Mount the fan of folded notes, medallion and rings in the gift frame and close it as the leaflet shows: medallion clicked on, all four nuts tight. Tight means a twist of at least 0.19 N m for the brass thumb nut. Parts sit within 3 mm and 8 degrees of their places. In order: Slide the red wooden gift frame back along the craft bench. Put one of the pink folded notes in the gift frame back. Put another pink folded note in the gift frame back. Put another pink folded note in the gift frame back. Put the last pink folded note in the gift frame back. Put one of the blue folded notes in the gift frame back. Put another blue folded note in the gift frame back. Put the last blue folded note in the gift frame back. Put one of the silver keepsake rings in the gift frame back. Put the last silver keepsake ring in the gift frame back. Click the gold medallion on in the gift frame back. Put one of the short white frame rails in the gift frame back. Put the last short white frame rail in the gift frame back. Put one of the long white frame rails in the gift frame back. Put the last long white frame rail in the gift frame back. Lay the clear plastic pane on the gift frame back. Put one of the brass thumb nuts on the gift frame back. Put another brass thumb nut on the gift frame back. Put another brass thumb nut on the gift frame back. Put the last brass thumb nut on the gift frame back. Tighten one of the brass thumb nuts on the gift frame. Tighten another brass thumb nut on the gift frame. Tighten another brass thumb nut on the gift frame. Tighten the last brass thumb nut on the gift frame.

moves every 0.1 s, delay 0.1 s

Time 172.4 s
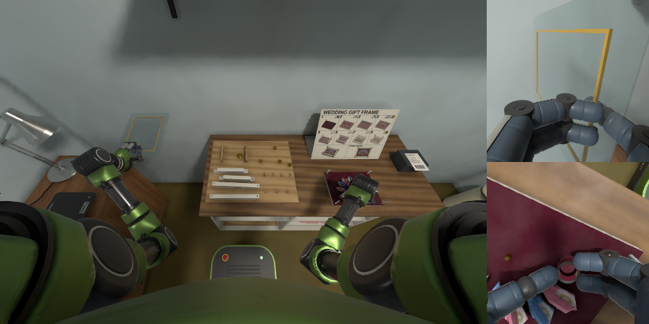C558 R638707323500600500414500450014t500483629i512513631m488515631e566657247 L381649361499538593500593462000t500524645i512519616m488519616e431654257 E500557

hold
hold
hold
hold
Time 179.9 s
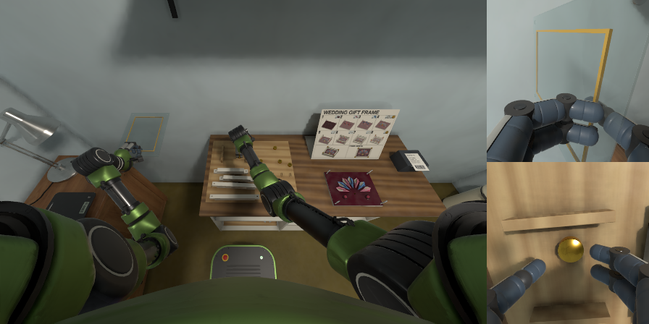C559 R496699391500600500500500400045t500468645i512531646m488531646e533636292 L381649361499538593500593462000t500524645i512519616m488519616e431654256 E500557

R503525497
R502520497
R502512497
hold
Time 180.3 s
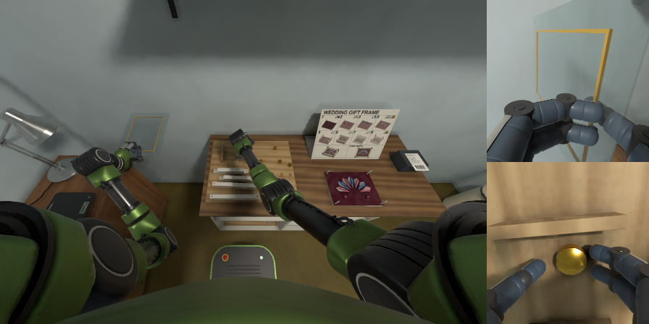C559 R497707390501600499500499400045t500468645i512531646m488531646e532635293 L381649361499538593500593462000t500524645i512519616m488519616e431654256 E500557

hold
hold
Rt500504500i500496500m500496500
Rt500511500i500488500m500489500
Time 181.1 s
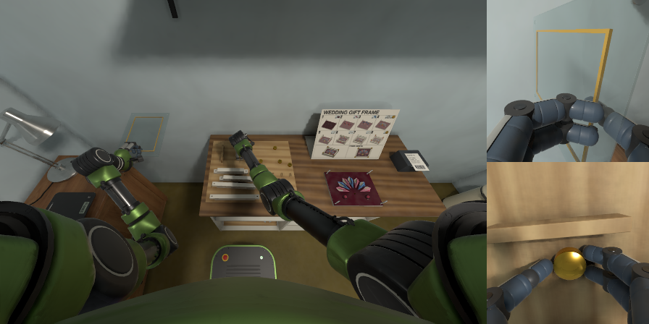C559 R497708390501600500500500400027t500478644i512522646m488523646e533635293 L381649361499538593500593462000t500524645i512519616m488519616e431654256 E500557

hold
Rm500488497
R501497498i500489497
R501487498
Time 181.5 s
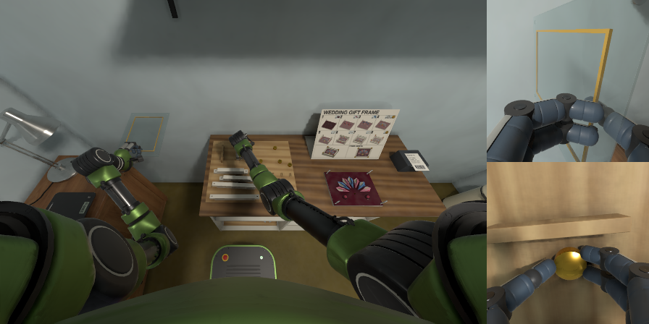C559 R497708390501600500500500400025t500479644i512521646m488522646e532635293 L381649361499538593500593462000t500524645i512519616m488519616e431654256 E500557

R503475498501501500500
R511469494501503500500
R524471489500507500500
R544480482500513500500
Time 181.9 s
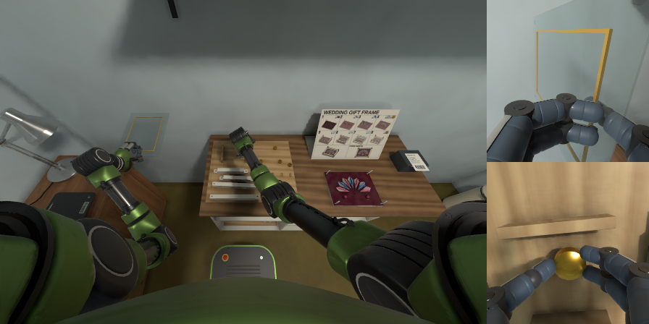C559 R500699389501600500497501400025t500479644i512520646m488522646e535638290 L381649361499538593500593462000t500524645i512519616m488519616e431654256 E500557

R562490475500518500500
R573497469500523500500
R578499467500526500500
R579500467499529500500
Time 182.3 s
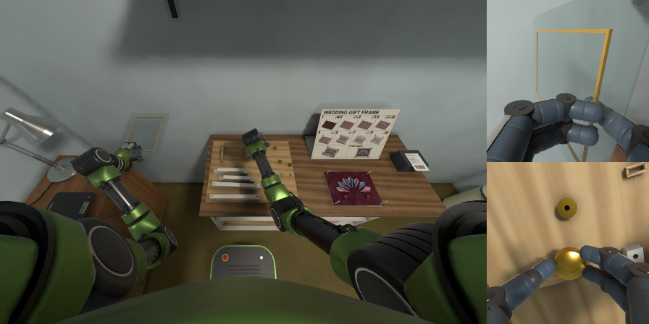C559 R522696380500600501472501404025t500479644i512520646m488522646e545647278 L381649361499538593500593462000t500524645i512519616m488519616e431654256 E500557

R580501467499532500500
R580501467499534499500
R580501467500536499500
R579501467500537499500
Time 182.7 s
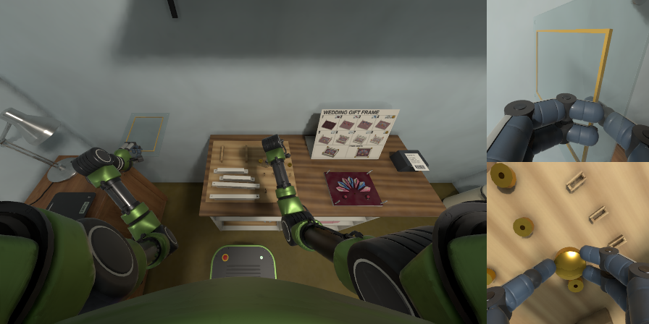C559 R550696369500600500437500422025t500479644i512520646m488522646e553652268 L381649361499538593500593462000t500524645i512519616m488519616e431654256 E500557

R580501466499537499500
R580501466499538499500
R580501467499538499500
R580501467500538499500
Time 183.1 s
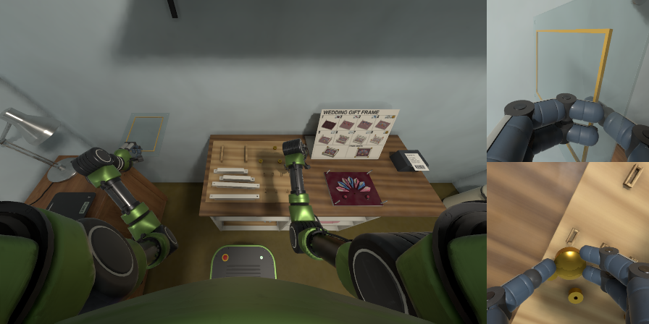C558 R577696358500600500410500457025t500479644i512520646m488522646e559654263 L381649361499538593500593462000t500524645i512519616m488519616e431654257 E500557

R580501467500537499500
R580501467500536499500
R580501467499535499500
R580501467499534500500
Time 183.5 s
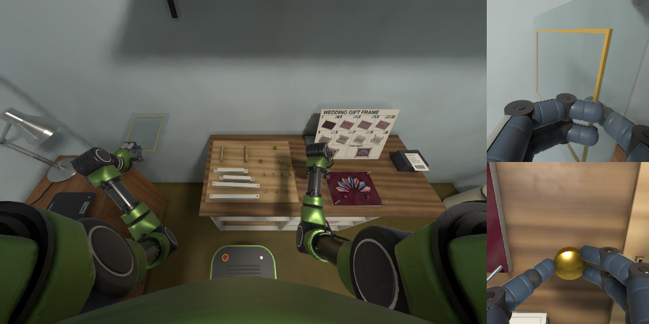C558 R605696347500600500400500500025t500479644i512520646m488522646e565654263 L381649361499538593500593462000t500524645i512519616m488519616e431654257 E500557

R580501467499532500500
R580500467500529499500
R579500467500526499500
R576500468500522499500
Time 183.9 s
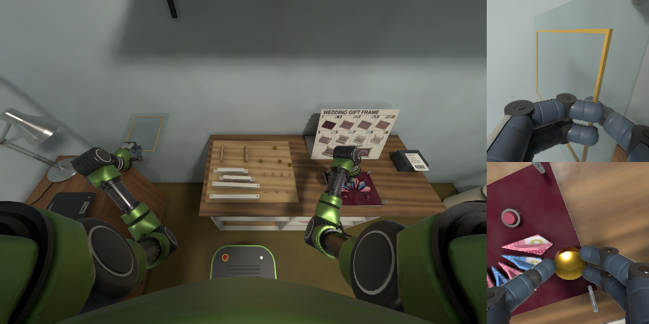C559 R632696337499600500406499535025t500479644i512520646m488522646e574652266 L381649361499538593500593462000t500524645i512519616m488519616e431654257 E500557

R570501470499518499500
R554505477499511499500
R536509484
R518508491
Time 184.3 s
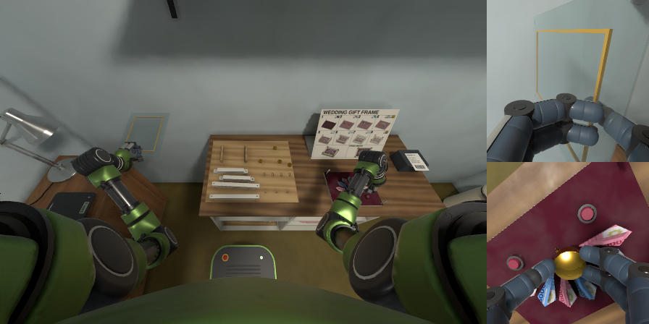C558 R652698328499600499413500550025t500479644i512520646m488522646e583649268 L381649361499538593500593462000t500524645i512519616m488519616e430654257 E500557

hold
hold
hold
hold
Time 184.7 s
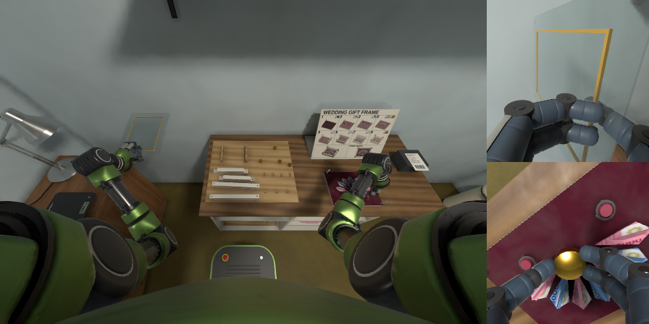C558 R654699328500600499413500550025t500479644i512520646m488522646e584649268 L381649361499538593500593462000t500524645i512519616m488519616e431654257 E500557

hold
hold
R499500499
R498500499
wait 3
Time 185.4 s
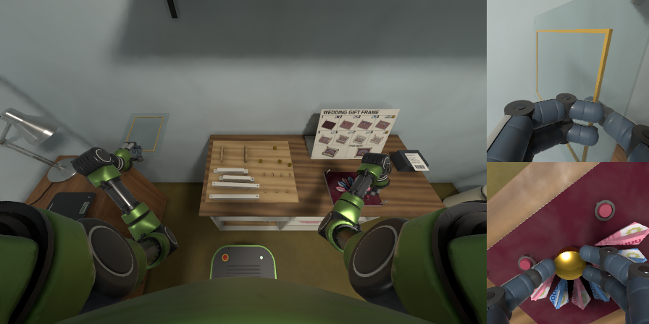C558 R654699328500600499413501550025t500479644i512520646m488522646e583649268 L381649361499538593500593462000t500524645i512519616m488519616e430654257 E500557

R498506498501500500500
R497512498
R497516498501500500500
R498516499
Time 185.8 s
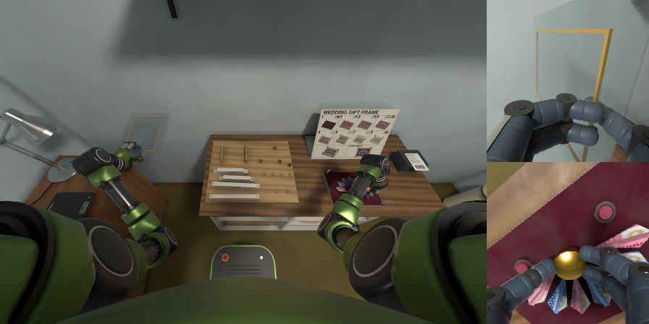C558 R653701328500600500413500550025t500479644i512520646m488522646e583649268 L381649361499538593500593462000t500524645i512519616m488519616e430654257 E500557

R499515499501500500500
R499513498
R500510498
R500507498
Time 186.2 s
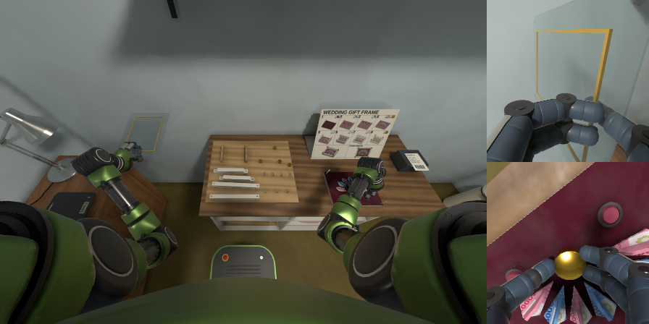C558 R653707328500600500413500550025t500479644i512520646m488522646e582649267 L381649361499538593500593462000t500524645i512519616m488519616e430654257 E500557

R499505499
R499506499
hold
R499505498
R499503498
R499502498
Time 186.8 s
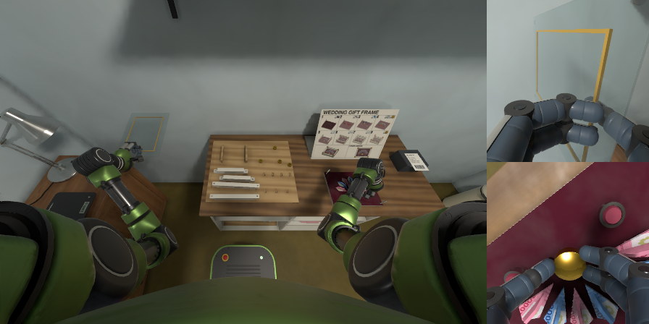C558 R654707328500600501413500550024t500479644i512520646m488521646e583649268 L381649361499538593500593462000t500524645i512519616m488519616e431654257 E500557

R499500498
R499499498
hold
R499499499
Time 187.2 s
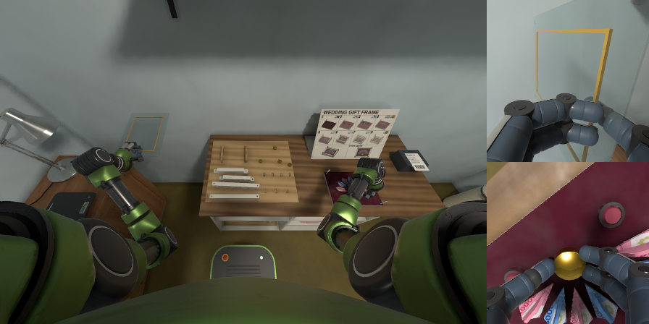C558 R653706328500600501413500550025t500479644i512520646m488521646e582649267 L381649361499538593500593462000t500524645i512519616m488519616e430654257 E500557

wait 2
Rt500506498i500495498m500494498
Rt500501500i500501500m500501500
Rt500499500i500502500m500502500
Rt500498500i500503500m500503500
Rt500497500i500503500m500503500
Ri500503500m500503500
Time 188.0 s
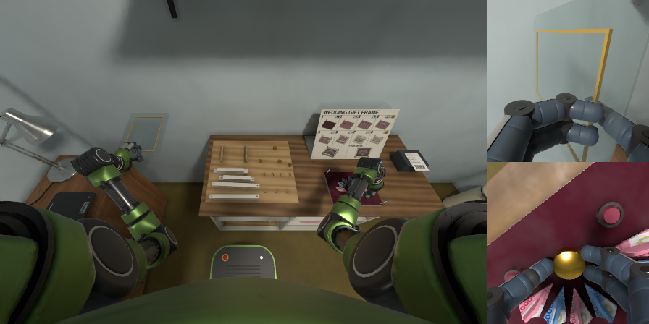C558 R653706328500600500413500550030t500476645i512522646m488524646e582649267 L381649361499538593500593462000t500524645i512519616m488519616e430654257 E500557

Ri500503500
Rt500498500i500503500
R500500498
hold
R500492498
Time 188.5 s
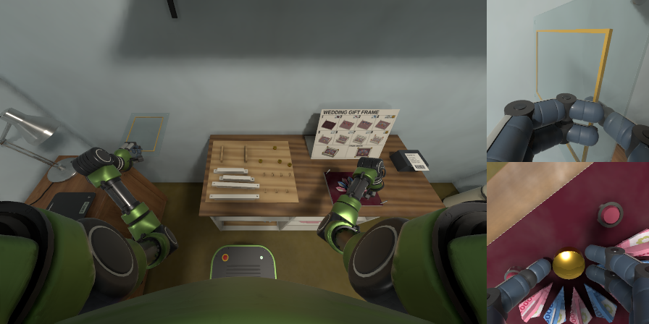C558 R653706328500600500413500550036t500473645i512526646m488526646e582649267 L381649361499538593500593462000t500524645i512519616m488519616e430654257 E500557

R499478498
R499466499m500501500
R499460499t500499500
R500466499
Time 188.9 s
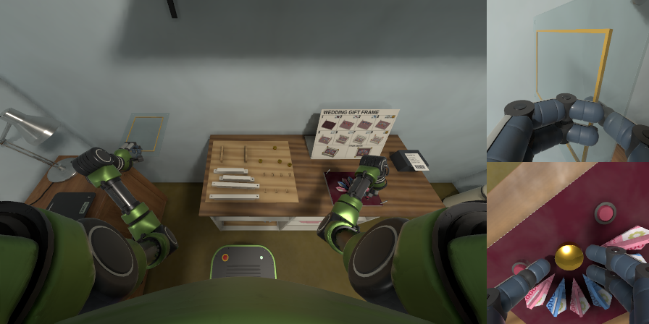C558 R653698328500600501413500550037t500473645i512527646m488526646e582649267 L381649361499538593500593462000t500524645i512519616m488519616e430654257 E500557

R500479499
Rt500499501i500501501
hold
hold
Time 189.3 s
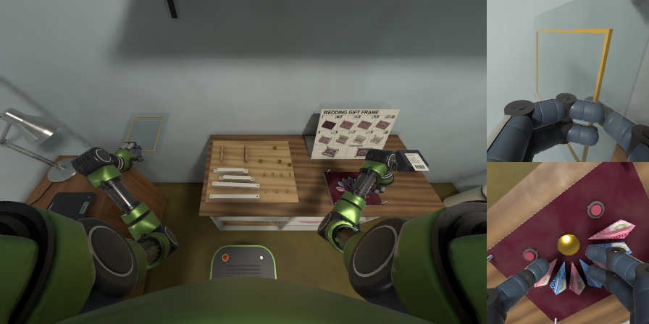C558 R653691328500600501413500550039t500471646i512528647m488527646e583649268 L381649361499538593500593462000t500524645i512519616m488519616e430654257 E500557

Rm500501501
R492500500500498500500t500502499i500499499
R477500503500496500500t500506499i500495499m500497500
R457501506500491500500t500504500i500496500
R438501510500486500500t500503499i500497499m500496499
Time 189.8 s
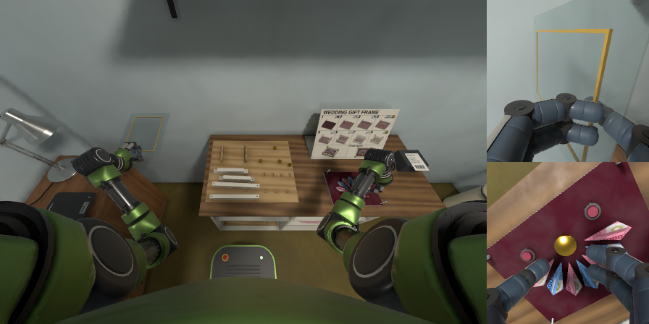C558 R649691329500600500412500547034t500474645i512525646m488526647e579650266 L381649361499538593500593462000t500524645i512519616m488519616e430654257 E500557

R425500512500482500500t500509497i500493498m500492498
R418500514500478500500t500502500i500499500m500499500
R416500514500475501500t500505499i500496499m500497499
R416501514500473501500t500496502i500502501m500502501
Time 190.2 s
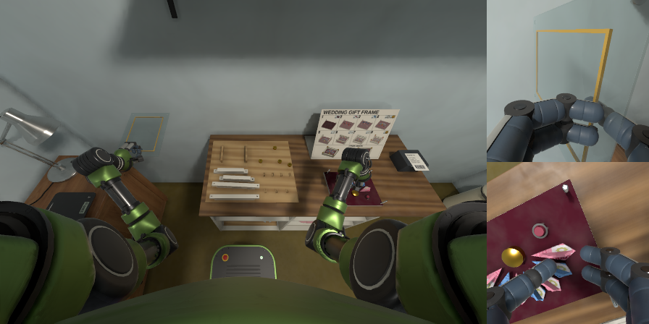C558 R623691333501600500403501526024t500480644i512521645m488521646e567655259 L381649361499538593500593462000t500524645i512519616m488519616e431654257 E500557

R416501514500471501500i500502501
R416501514500469501500
R416501514500467501500
R416501515500466501500t500499500
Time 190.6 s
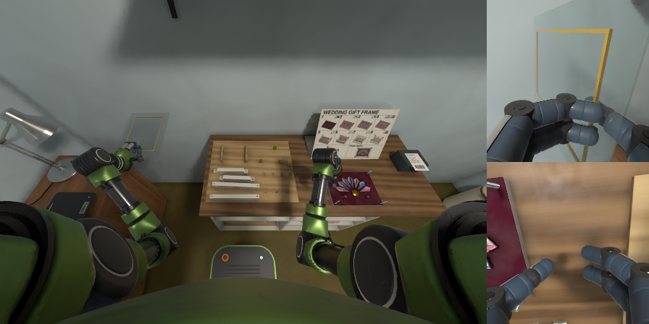C558 R594691339501600500400501491029t500477645i512523646m488523646e560656252 L381649361499538593500593462000t500524645i512519616m488519616e431654257 E500557

R416501515501466501500
R416501515500465501500
R416501515500465501500
R416501515500465501500
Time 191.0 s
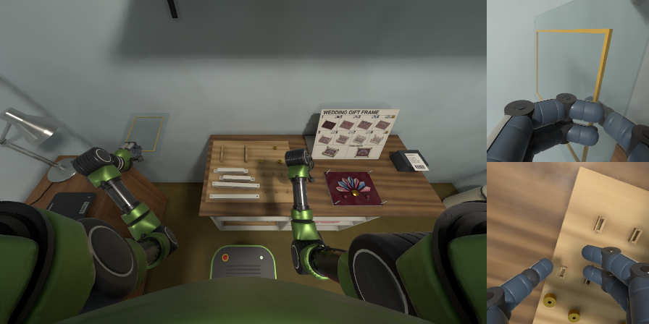C558 R565691344501600500412501452029t500476645i512523646m488523646e557657250 L381649361499538593500593462000t500524645i512519616m488519616e431654257 E500557

R416501515500466502500
R415501515500466502500
R415500515500467502500
R415500515500468501500
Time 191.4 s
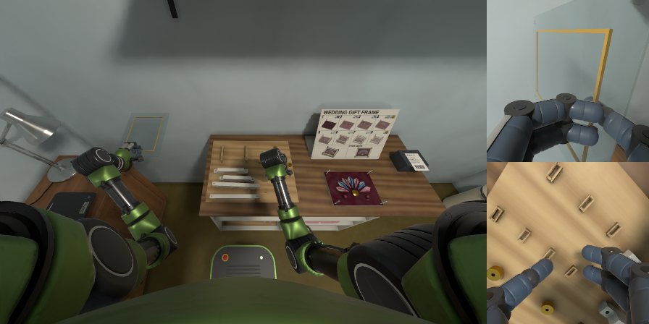C558 R536691349501600499439500421029t500476645i512523646m488523646e552656255 L381649361499538593500593462000t500524645i512519616m488519616e431654257 E500557

R416500515501469501500
R416500515501471501500
R416500515501473502500
R415500515500475502500
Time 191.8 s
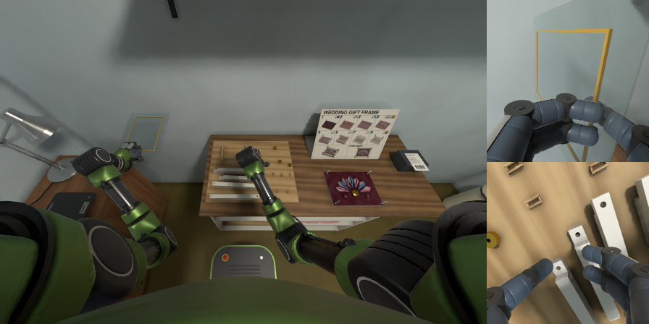C558 R506691355501600500471500404029t500476645i512523646m488523646e542653263 L381649361499538593500593462000t500524645i512519616m488519616e431654257 E500557

R418500515500478501500
R423500514500482501500
R436504512501487501500
R456510508
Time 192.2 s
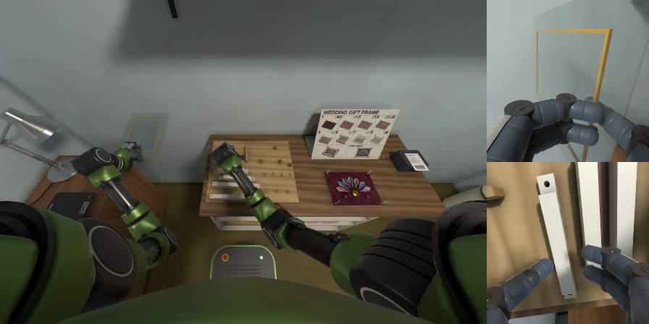C559 R479692360501600500496500400029t500476645i512523646m488523646e529646273 L381649361499538593500593462000t500524645i512519616m488519616e431654256 E500557

R476512504
R490509501
R498504500
R501501499500500501500
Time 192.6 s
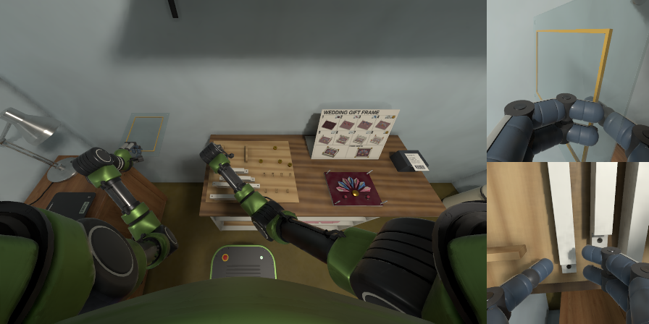C559 R470695361501600500500500400029t500476645i512523646m488523646e526643275 L381649361499538593500593462000t500524645i512519616m488519616e431654256 E500557

R501500499
hold
R500506499
R500516500
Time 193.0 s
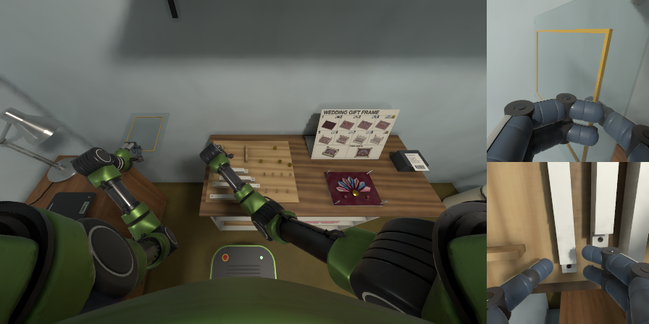C559 R469695361500600500500500400029t500476645i512523646m488523646e526643275 L381649361499538593500593462000t500524645i512519616m488519616e431654256 E500557

R500523499
R500523499
R501517499
hold
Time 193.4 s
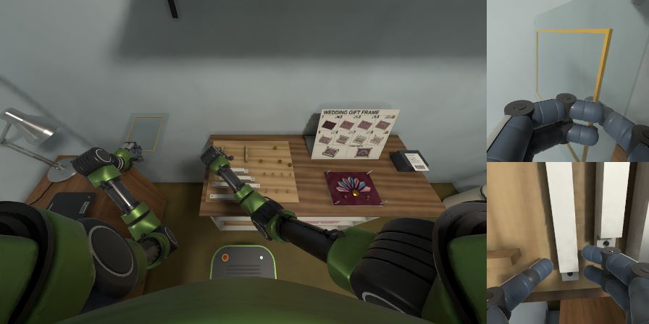C559 R469703362500600500500500400029t500476645i512523646m488523646e525643276 L381649361499538593500593462000t500524645i512519616m488519616e431654256 E500557

R501504498
hold
hold
hold
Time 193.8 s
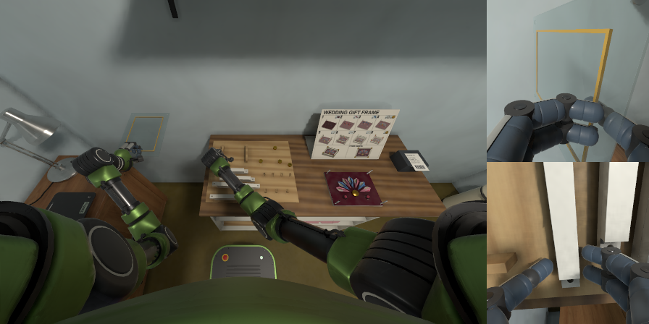C559 R469704362500600500500500400029t500476645i512523646m488523646e526643276 L381649361499538593500593462000t500524645i512519616m488519616e431654256 E500557

hold
hold
R503499499
hold
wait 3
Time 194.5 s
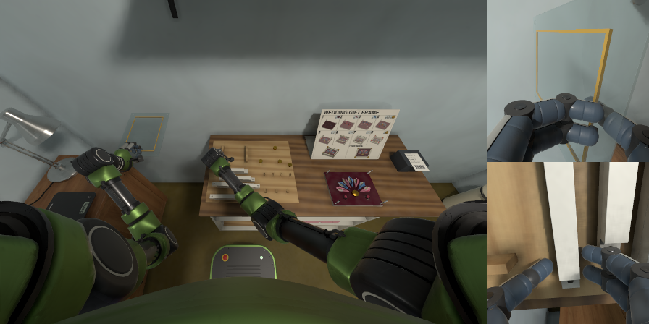C559 R469704362500600500500500400029t500476645i512523646m488523646e526643276 L381649361499538593500593462000t500524645i512519616m488519616e431654256 E500557

Rt500508500i500492500m500492500
Rt500502500i500499500m500499500
Rt500507498i500495499m500495499
Rt500505500i500495500m500495500
Rt500504500i500496500m500496500
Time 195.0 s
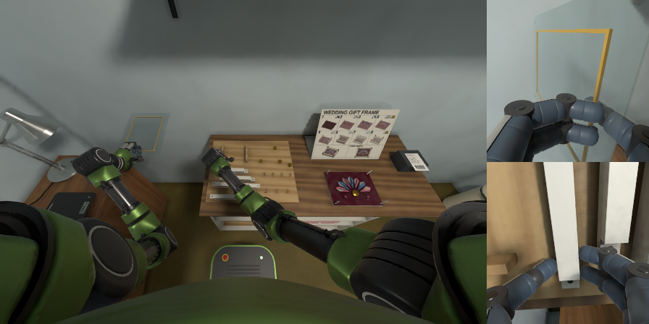C559 R469704362500600500500500400019t500482645i512518646m488518646e526643276 L381649361499538593500593462000t500524645i512519616m488519616e431654256 E500557

Rt500501500i500499500m500499500
Rt500507497i500495498m500495498
Rt500513494i500490496m500491496
Rt500513494i500490496m500490496
Rt500514495i500488496m500488496
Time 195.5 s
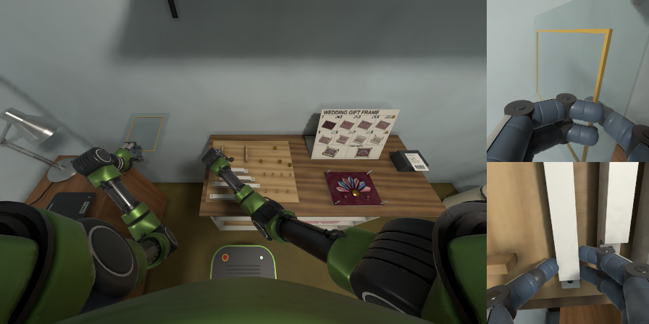C559 R469704362500600500500500400017t500483644i512518646m488518646e526643276 L381649361499538593500593462000t500524645i512519616m488519616e431654256 E500557

R501500502t500513495
R501499510
R501499513
hold
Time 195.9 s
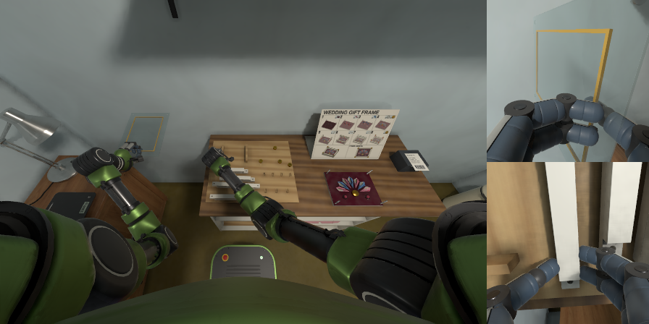C558 R469704364500600500500500400017t500484644i512518646m488517646e525641278 L381649361499538593500593462000t500524645i512519616m488519616e431654257 E500557

hold
hold
hold
hold
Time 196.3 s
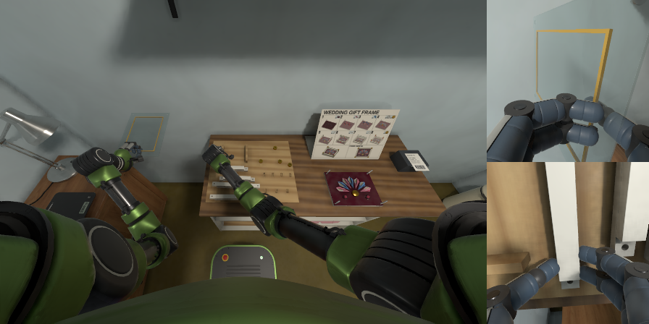C559 R469704366500600500500500400017t500484644i512518646m488517646e525641279 L381649361499538593500593462000t500524645i512519616m488519616e431654256 E500557

Rt500510497i500491497m500491497
Rt500503499i500497499m500497499
Rt500499500i500501500m500501500
Rt500498500i500502500m500502500
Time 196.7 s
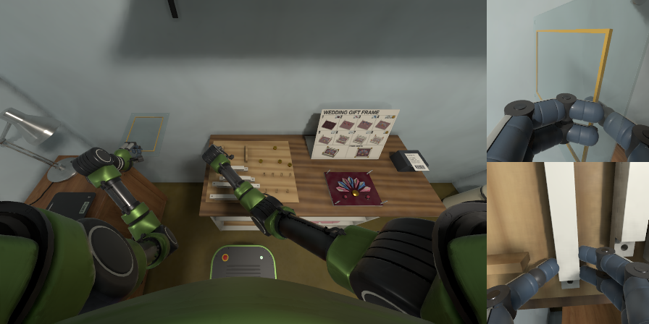C559 R469704366500600500500500400018t500483645i512518646m488518646e524641279 L381649361499538593500593462000t500524645i512519616m488519616e431654256 E500557

Rt500497500i500503500m500503500
Rt500496500i500504500m500504500
hold
Rt500497500i500503500m500503500
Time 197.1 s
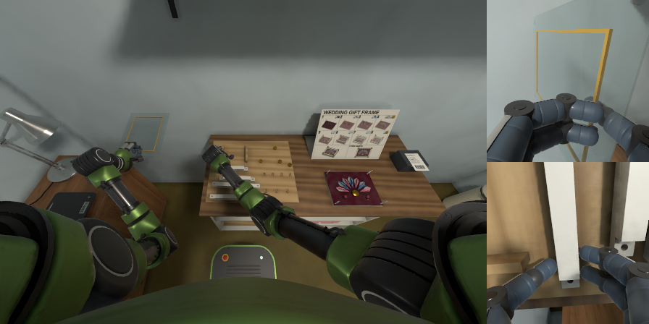C559 R469704366500600500500500400026t500479645i512522647m488521646e524641279 L381649361499538593500593462000t500524645i512519616m488519616e431654256 E500557

Rt500498500
Rt500498500
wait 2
R502497499
R502487499
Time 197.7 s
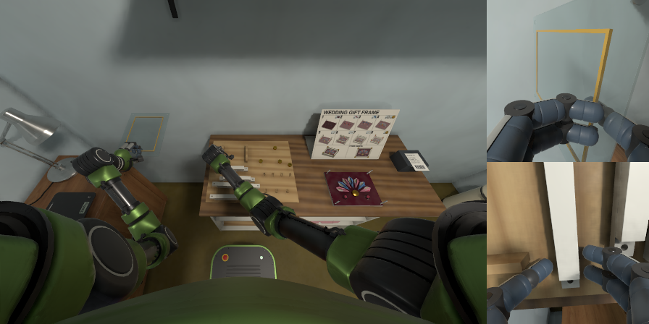C559 R469704366500600500500500400031t500476645i512524647m488524646e525641279 L381649361499538593500593462000t500524645i512519616m488519616e431654256 E500557

R506477499
R520476498
R536482498
R542492498
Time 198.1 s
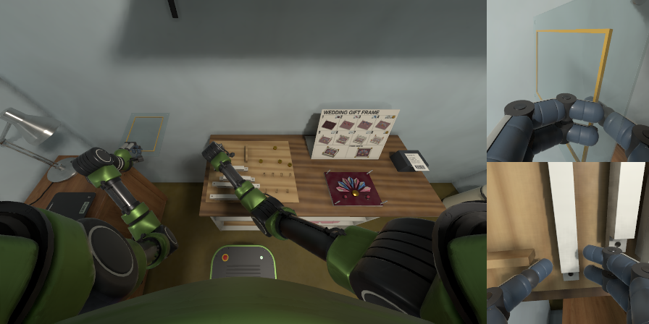C559 R473697366500600500500500400031t500475645i512524647m488524646e528643277 L381649361499538593500593462000t500524645i512519616m488519616e431654256 E500557

R539499498
R525502498
hold
R504500499
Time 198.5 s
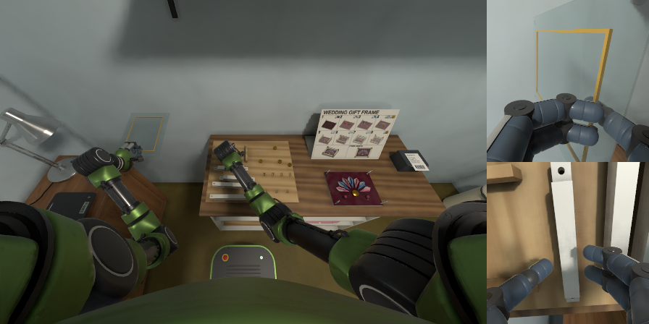C559 R484696365500600500500500400031t500475645i512524647m488524646e533647274 L381649361499538593500593462000t500524645i512519616m488519616e431654257 E500557

hold
hold
R500511498500501500500
R499521498
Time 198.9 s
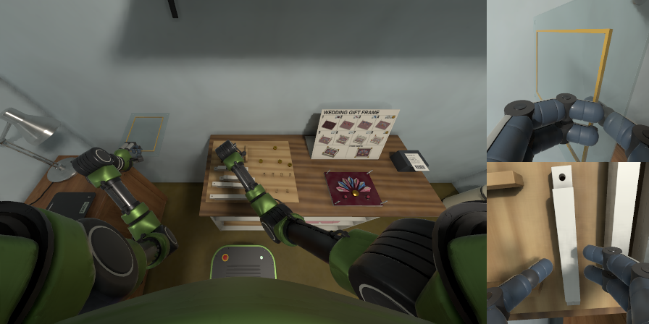C559 R485696366500600500500500400031t500475645i512524647m488524646e534647274 L381649361499538593500593462000t500524645i512519616m488519616e431654256 E500557

R499525497
R500521498
R501513498
hold
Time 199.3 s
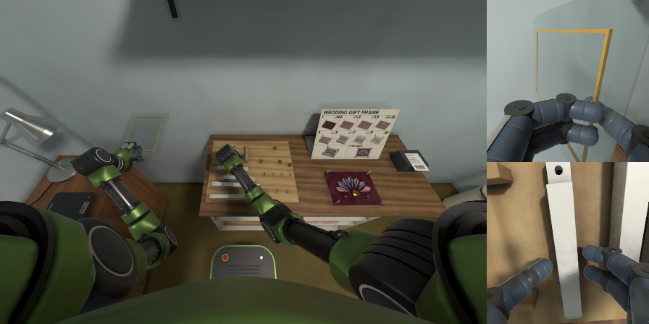C559 R484704365500600500499500400031t500475645i512524647m488524646e533647274 L381649361499538593500593462000t500524645i512519616m488519616e431654256 E500557

hold
hold
Rt500503500i500496500m500496500
Rt500510500i500489500m500489500
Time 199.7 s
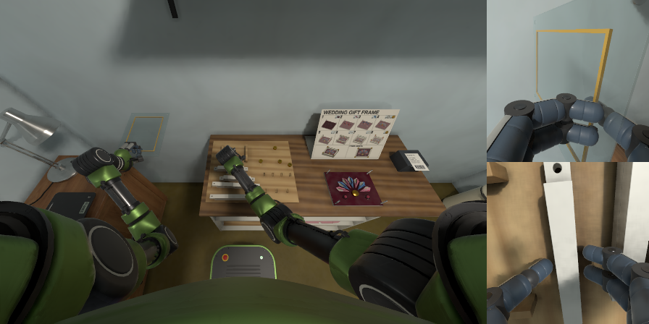C559 R484705365500600500499500400030t500476645i512523647m488523646e533647274 L381649361499538593500593462000t500524645i512519616m488519616e431654256 E500557

Rt500503499i500497499m500497499
Rt500501501i500498500m500498500
Rt500502499i500498499m500498499
Rt500509497i500492498m500493498
